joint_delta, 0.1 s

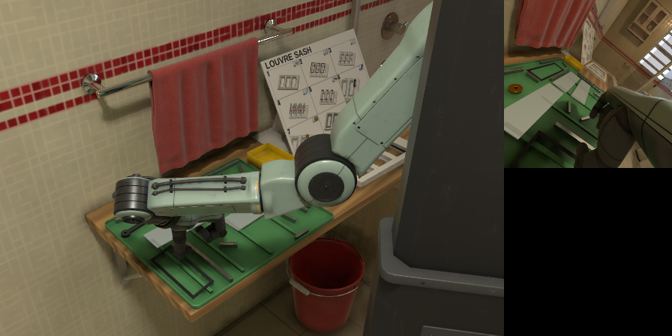R joints -97 27 57 -35 -114 128, 152 474 57, 12 -8 -99, 79 -59 15, 35, tips 21 19 135, 21 94 137, 8 52 89, -14 48 80. Torso joints 760. Base. Camera -695 205 832, 82 15 -55, 18 -98 0

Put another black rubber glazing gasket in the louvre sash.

R494515453515525526499t500500499i500500500m500500499r500500500 B500500500
